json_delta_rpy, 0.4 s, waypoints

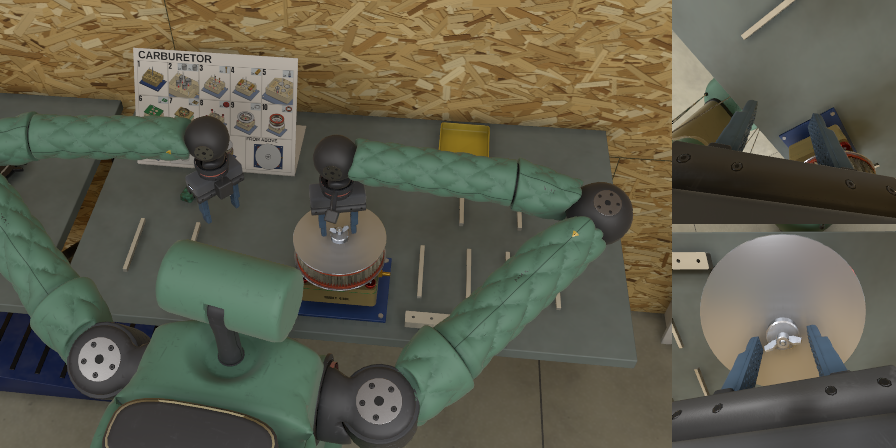R 500 -79 210, 0 0 -100, -31 95 0, 52. L 500 179 216, 0 0 -100, 76 -65 0, 60. Base. Camera -575 -334 1512, 63 15 -76, 21 -98 -2

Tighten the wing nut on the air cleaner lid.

{"right": {"position": {"x": 1.0, "y": -0.4, "z": -1.4}, "rotation": {"roll": 0.0, "pitch": 0.1, "yaw": 52.7}}, "left": {"position": {"x": 0.3, "y": -0.2, "z": -0.2}, "rotation": {"roll": -0.1, "pitch": 0.1, "yaw": -0.3}}, "base": {"forward": 0.1, "left": 0.0, "turn_left": 0.0}}
